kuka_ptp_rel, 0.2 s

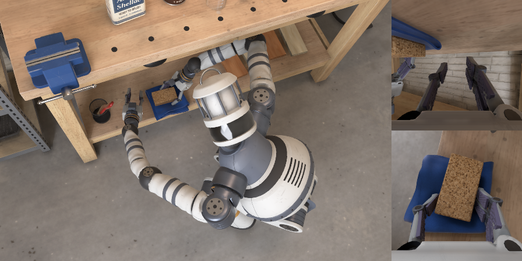R joints 122 72 76 108 83 35 -22, 521 -268 30, 34 37 -86, 82 -56 8, 78. L joints 115 -2 77 44 1 -17 -105, 656 -184 77, 35 -87 -35, 93 38 0, 40. Torso joints 6. Camera 210 491 1664, 7 -37 -93, -92 -39 8

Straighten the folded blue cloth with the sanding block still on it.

R: PTP_REL {A1 0.16, A2 -0.30, A3 0.06, A4 -0.91, A5 2.97, A6 0.49, A7 -4.86}
